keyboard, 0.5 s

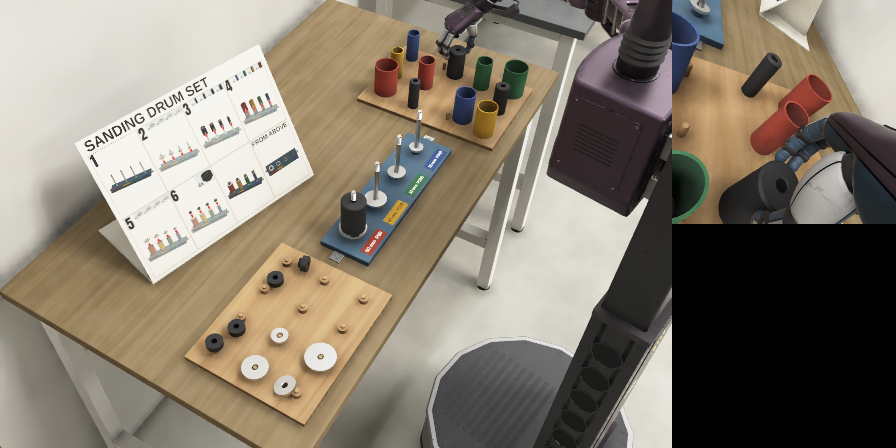R 287 1036 1484, 0 100 0, -95 0 -32, 43, tips 13 13 105, 20 69 105, 5 70 105, -8 34 55, -18 33 49. Base. Camera 1107, 0 74 67, 100 0 0

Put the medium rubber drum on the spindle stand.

> f2 z8 thumb -1 -6 1 index 0 3 0 middle 0 2 0 ring 0 0 1 little 0 0 2
